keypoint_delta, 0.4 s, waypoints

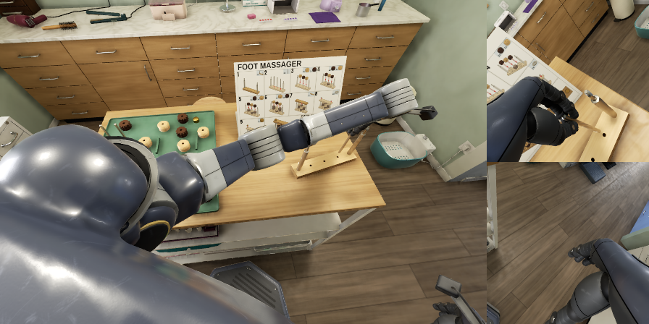R 408 559 -50, -20 98 -8, 91 21 35, 96, tips 15 -12 123, 21 106 124, 4 106 125, -13 107 122, -28 104 102. L 366 477 452, 0 100 0, -25 0 -97, 0, tips 15 -40 125, 24 -55 125, 7 -50 126, -10 -41 61, -21 -40 56. Base. Head 33 56. Camera 1497, 0 83 56, 100 0 0

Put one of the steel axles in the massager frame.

R500500500 L500512492500500500500500500t500496498i499503499m500502499r500500501l500500500 B500500499 E500500
